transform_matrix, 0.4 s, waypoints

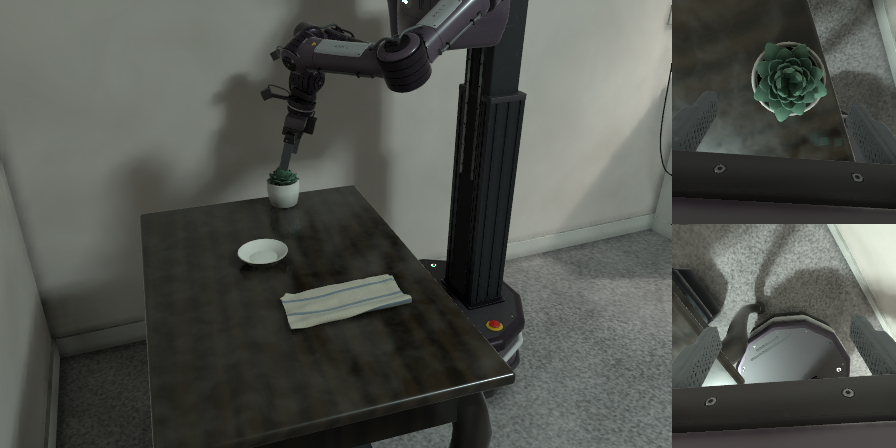R 371 -216 174, 13 -7 -99, -50 -87 0, 110. L 475 14 132, 23 -12 -97, -47 -88 0, 110. Camera 860 1414 680, -30 -84 -45, -94 35 -1
right matrix: 0.858 -0.498 0.126 0.371 -0.493 -0.867 -0.072 -0.216 0.145 0.000 -0.989 0.174; gripper: 0.110
left matrix: 0.854 -0.467 0.230 0.475 -0.452 -0.884 -0.118 0.014 0.259 -0.003 -0.966 0.132; gripper: 0.110

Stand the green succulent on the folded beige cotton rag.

right matrix: 0.858 -0.497 0.126 0.372 -0.492 -0.868 -0.073 -0.215 0.146 0.001 -0.989 0.175
left matrix: 0.843 -0.488 0.227 0.473 -0.472 -0.873 -0.122 0.007 0.258 -0.004 -0.966 0.132
